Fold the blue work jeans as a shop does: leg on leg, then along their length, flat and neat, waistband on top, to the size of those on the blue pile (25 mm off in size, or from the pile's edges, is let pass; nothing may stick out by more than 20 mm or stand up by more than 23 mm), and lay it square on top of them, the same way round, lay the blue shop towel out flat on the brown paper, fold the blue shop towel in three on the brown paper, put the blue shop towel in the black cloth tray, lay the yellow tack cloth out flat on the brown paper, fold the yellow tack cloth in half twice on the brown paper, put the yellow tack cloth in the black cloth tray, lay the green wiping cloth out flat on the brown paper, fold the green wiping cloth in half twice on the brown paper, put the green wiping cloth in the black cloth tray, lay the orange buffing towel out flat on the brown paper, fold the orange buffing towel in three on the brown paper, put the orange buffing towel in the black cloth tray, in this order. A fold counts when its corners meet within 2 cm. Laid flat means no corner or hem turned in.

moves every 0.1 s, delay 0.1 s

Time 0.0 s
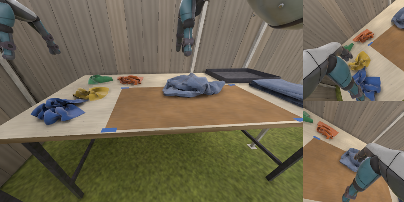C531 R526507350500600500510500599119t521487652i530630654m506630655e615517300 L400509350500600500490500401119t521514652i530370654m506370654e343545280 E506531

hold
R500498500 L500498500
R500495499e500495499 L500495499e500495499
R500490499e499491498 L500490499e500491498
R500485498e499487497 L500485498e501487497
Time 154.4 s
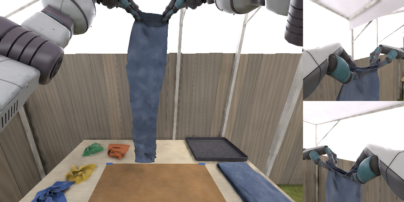C514 R517419423423561520473440575001t515544654i526564655m506567656e576469302 L481419423577561519472559425001t521456654i531435656m506436655e422488321 E500514

hold
hold
hold
hold
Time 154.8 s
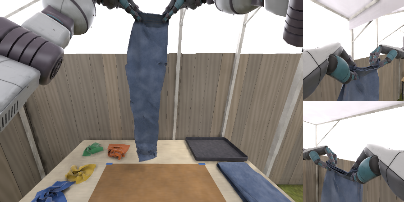C514 R517419423423561520473440576001t515545654i526564655m506567656e576469302 L481419423577561519472559424001t521456654i531435656m506436655e422488320 E500514

hold
B500498500
B500495500
B500492500
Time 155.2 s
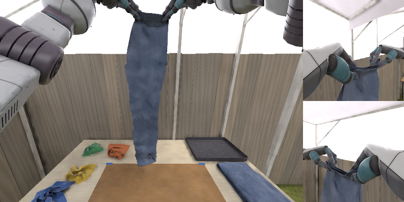C514 R517419423423561520473440575001t515544654i526564655m506567656e576469303 L481419423577561519472559425001t521456654i531435656m506436655e422488321 E500514

B501490500
B501487500
B500484500
B500482500
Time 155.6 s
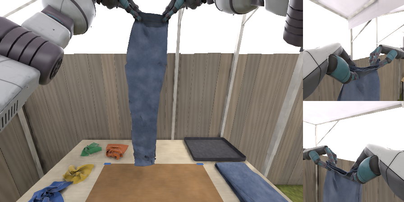C514 R517419423423561520473440576001t515544654i526564655m506567656e575469302 L481419423577561519472559424001t521456654i531435656m506436655e422488320 E500514

B500480500
B501478500
B501476500
B501473499
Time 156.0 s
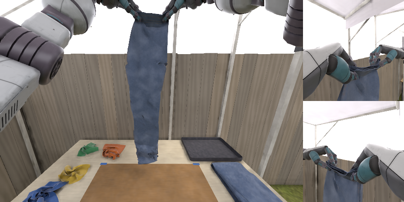C514 R517419423423561520473440575001t515545654i526564655m506567656e575469303 L481419423577561519472559425001t521456654i531435656m506436655e421488321 E500514

B501471499
B501470500
B500468500
B500466500
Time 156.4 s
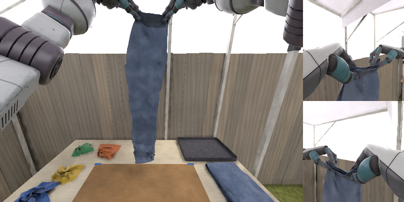C514 R517419423423561520473440576001t515544654i526564655m506567656e574469302 L481419423577561519472559424001t521456654i531435656m506436655e420488320 E500514

B501465500
B501464500
B501463500
B501462499
